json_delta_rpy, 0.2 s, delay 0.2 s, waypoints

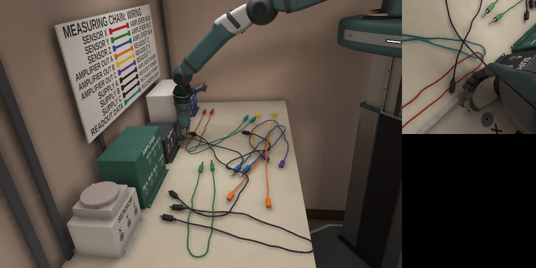R 526 -460 47, -16 -63 -76, 38 68 -63, 23, tips 16 29 125, 24 65 126, 6 69 126. Base. Camera 843 630 567, -30 -85 -44, -92 37 -9

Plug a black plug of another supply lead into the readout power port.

{"arm": {"position": {"x": -4.8, "y": 2.6, "z": 0.1}, "rotation": {"roll": 0.5, "pitch": 0.9, "yaw": 0.7}, "grip": 0.10, "thumb": {"thumb_x": 0.0, "thumb_y": 6.3, "thumb_z": 0.0}, "index": {"index_x": 0.0, "index_y": -6.3, "index_z": 0.0}, "middle": {"middle_x": 0.2, "middle_y": -8.8, "middle_z": -0.4}}}
